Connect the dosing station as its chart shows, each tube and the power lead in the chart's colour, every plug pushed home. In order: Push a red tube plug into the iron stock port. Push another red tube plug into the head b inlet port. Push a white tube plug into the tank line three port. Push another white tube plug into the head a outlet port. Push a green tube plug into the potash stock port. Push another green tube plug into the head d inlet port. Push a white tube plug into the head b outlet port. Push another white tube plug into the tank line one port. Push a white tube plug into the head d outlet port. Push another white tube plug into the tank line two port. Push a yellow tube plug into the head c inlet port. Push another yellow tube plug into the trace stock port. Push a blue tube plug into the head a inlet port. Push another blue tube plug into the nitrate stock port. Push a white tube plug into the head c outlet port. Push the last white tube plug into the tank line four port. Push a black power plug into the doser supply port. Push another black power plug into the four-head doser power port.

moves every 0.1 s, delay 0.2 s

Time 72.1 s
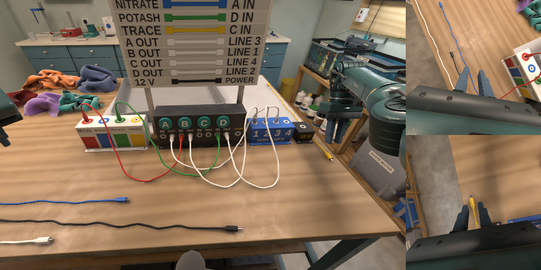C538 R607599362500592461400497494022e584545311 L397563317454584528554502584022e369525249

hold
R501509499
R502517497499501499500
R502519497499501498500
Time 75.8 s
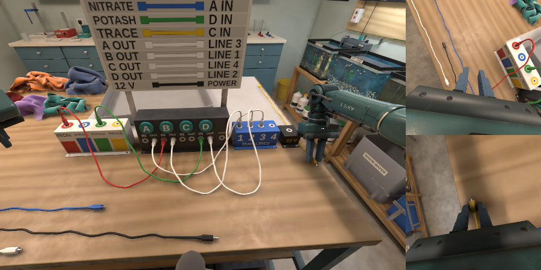C538 R594613355502591459400500495022e599551303 L397564317454584528554502584022e369525249

hold
R500500500
hold
hold
hold
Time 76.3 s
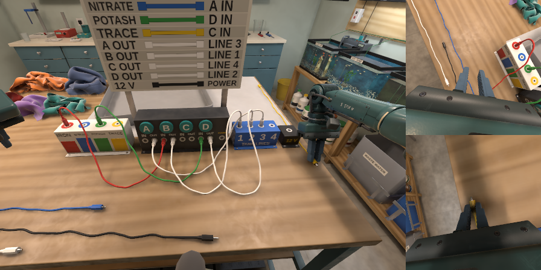C538 R594613355502591459400500495012e599551303 L397564317454584528554502584022e369525249

R500495493502498501500
R501488484505497502500
R502480475509496503500
R502476469511494504500
R502472465512493505500
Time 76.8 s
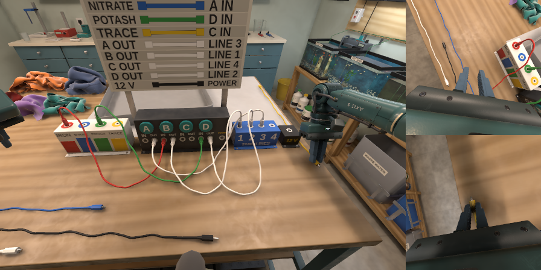C538 R594610351502594465400499492012e611547294 L397564317454584528554502584022e369525248

R502469462512492505500
R502469462512492505500
R503468461513491505500
R505467463513490505500
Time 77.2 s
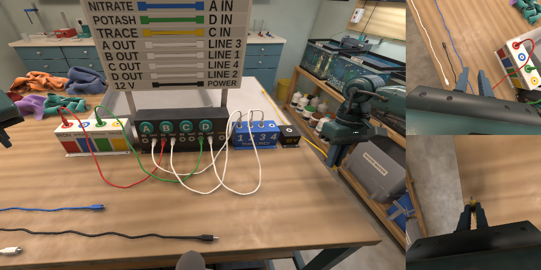C538 R595597335499599484402495480012e627543271 L397564317454584528554502584022e369525249

R505466464512489504500
R505466464512488504500
R505465464513487504500
R506464465512487503500
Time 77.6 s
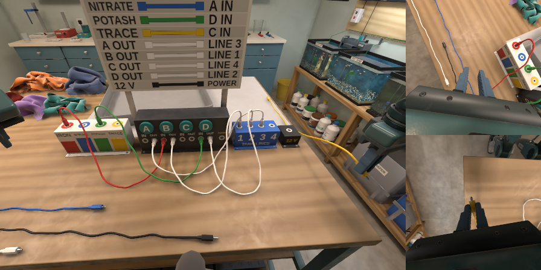C538 R596582318494600503407495464012e634542247 L397564317454584528554502584022e369525249

R506464466512487503500
R506463468512486503500e496515461
R505463469511486503500
R503463472511485503500
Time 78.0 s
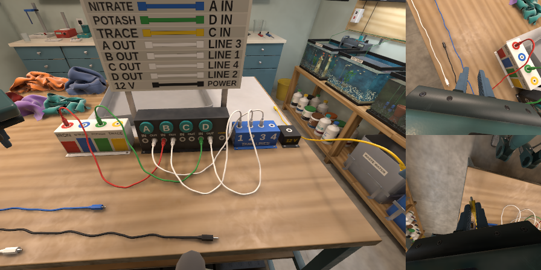C538 R599566303486597521416500446012e634546227 L397564317454584528554502584022e369525249

R502463474511485503500
R501462476511485503500e496502484
R500461479511485503500e498499491
R497460482510485503500e501498504
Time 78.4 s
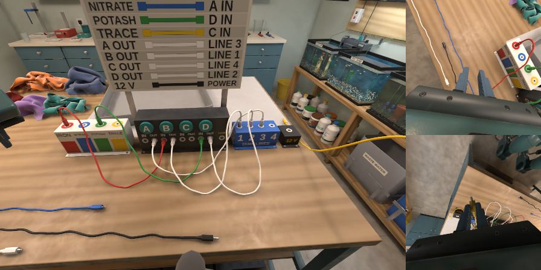C538 R600550290477591534430508429012e632550218 L397564317454584528554502584022e369525249

R494459485510484502500e504498514
R491459489509484502500
R488461492509484502500
R484464495510484501500
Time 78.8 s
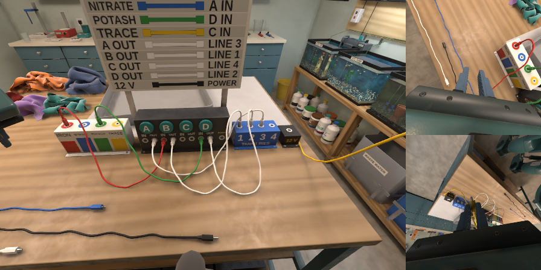C538 R597530282463583541450520416012e633548223 L397563317454584528554502584022e369525249

R481466497510485501500
R477470499510485500500
R472475501512486499500
R468479503513487498500
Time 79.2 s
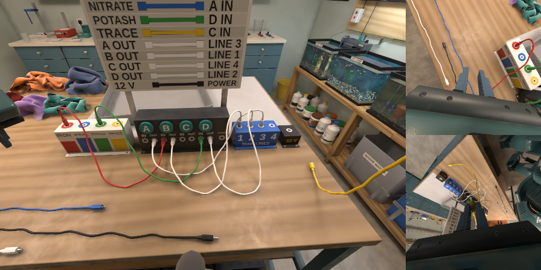C538 R590516280454577543468531410012e635542236 L397564317454584528554502584022e369525249

R465481504513487497500
R463484506513487497500
R461486508513488497500
R459489508513489496500
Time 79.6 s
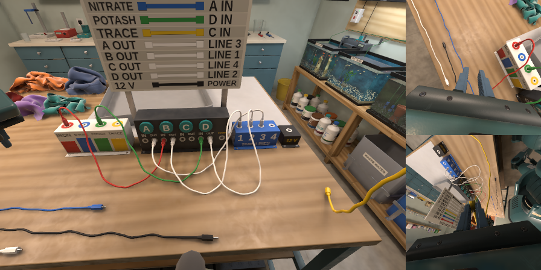C538 R574506282447570548491552415012e634536247 L397564317454584528554502584022e369525249

R458492508513488495500e492483526
R457496510512488493500e490481526
R457500511511488492500
R457504513509489490500
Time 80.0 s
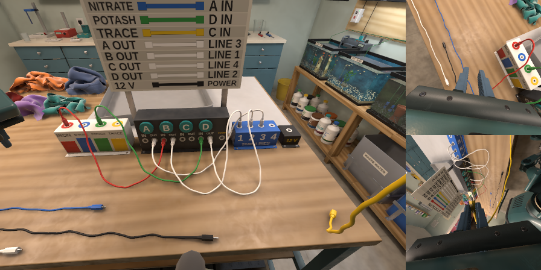C538 R555503286444565551511567426012e630528260 L397564317454584528554502584022e369525249

R458508514508490488500
R460512514506490486500
R463516515504491485500
R465521517503492485500
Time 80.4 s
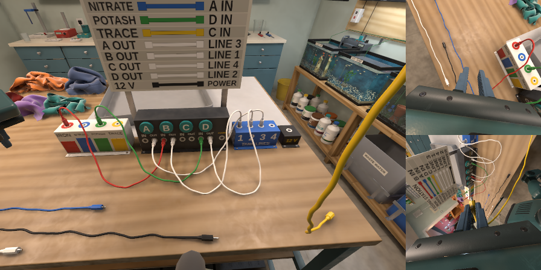C538 R538505291447568551532571437012e620518276 L397564317454584528554502584022e369525249

R466525519502492484500e470486528
R468528522501492485500
R469531524501491485500
R471534527501491486500
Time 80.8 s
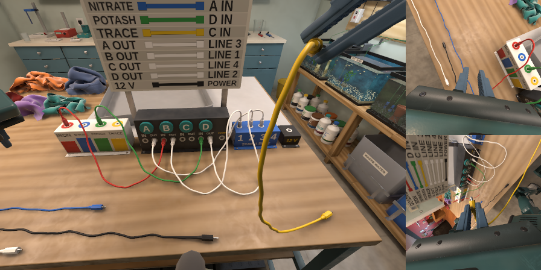C538 R522515299459578547556562446012e606512289 L397564317454584528554502584022e369525249

R473535528502491488500
R475535528502491489500
R476535529501492490500
R477537530501492491500
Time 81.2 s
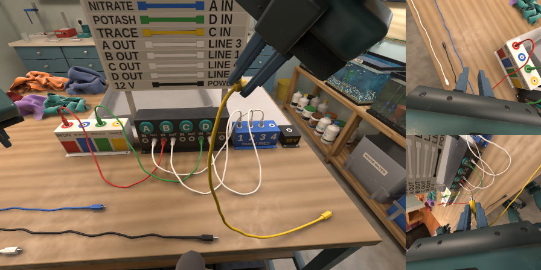C538 R508532312471585544577548458012e593514300 L397563317454584528554502584022e369525249

R479537530501491491500
R481538530501491492500e482513512
R482538530501491493500e483515511
R483539531501491493500e482518511
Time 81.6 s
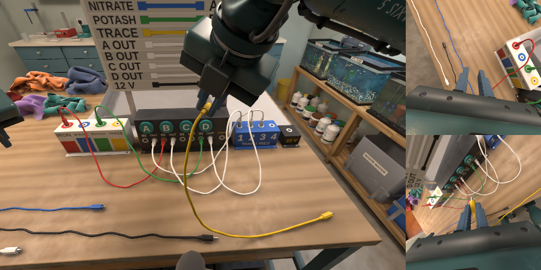C538 R498549325478588541588536469012e583520308 L397563317454584528554502584022e369525249

R483539531501492493500
R484539531501492492500
R484540532501491492500
R484540531501491493500
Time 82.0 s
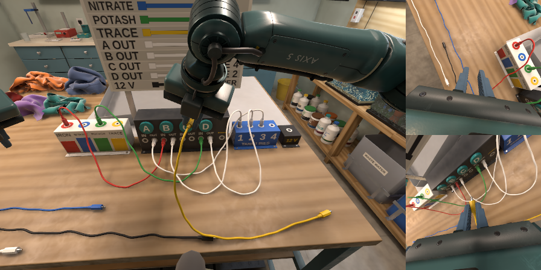C538 R490567339483591539595525482012e574528312 L397563317454584528554502584022e369525249

R486540529501492492500
R489542528501492491500
R493543527502492491500
R497539522502494493500
